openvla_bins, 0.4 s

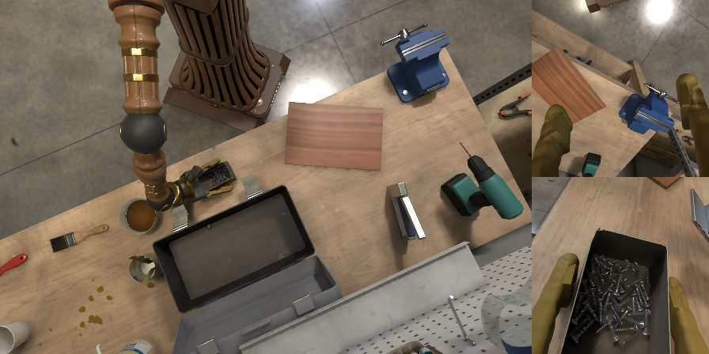R -137 -5 1194, 73 -30 61, 45 89 -10, 77. L 183 -470 842, 0 11 99, 36 -93 10, 100. Camera 1208, 0 -11 -99

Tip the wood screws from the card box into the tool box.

128 128 128 128 128 128 229 128 128 128 128 128 128 255
